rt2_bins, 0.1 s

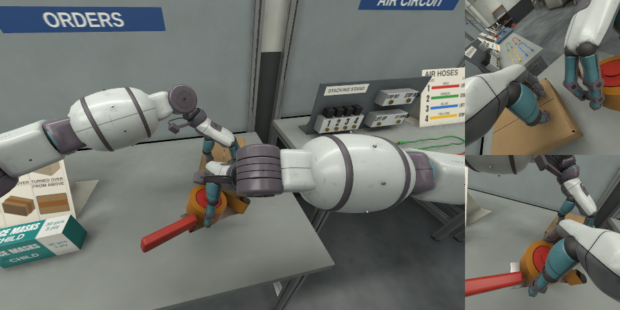R 568 75 149, -7 37 -93, 98 18 0, 107, tips 20 -11 153, 30 120 156, 5 113 155. L 729 39 145, -1 1 -100, 2 100 1, 40, tips 21 -28 154, 30 -88 155, 6 -89 154. Base. Head 0 38. Camera 237 0 567, 79 0 -61, 0 -100 0

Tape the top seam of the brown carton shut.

0 127 114 134 139 131 125 57 128 128 128 128 128 128 128 128 128 128 128 128 128 128 128 155 128 128 128 128 128 128 128 128 128 128 128 128 128 128
